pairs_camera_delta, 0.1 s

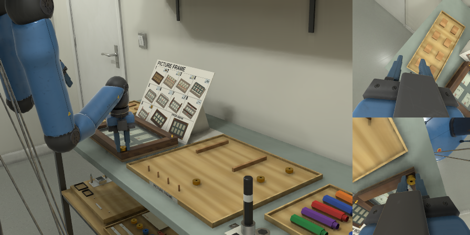R -192 106 1516, 5 95 32, -95 14 -26, 24. L -517 -159 1954, 29 61 74, 90 9 -43, 46. Base. Camera 1470, -5 -95 -31

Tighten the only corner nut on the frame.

R: position x=+0 y=+0 z=+0 rotation rx=+0.0 ry=-0.1 rz=-0.1 grip=+14 | L: position x=+0 y=+0 z=+0 | base forward=+0 left=+0 turn_left=+0.0
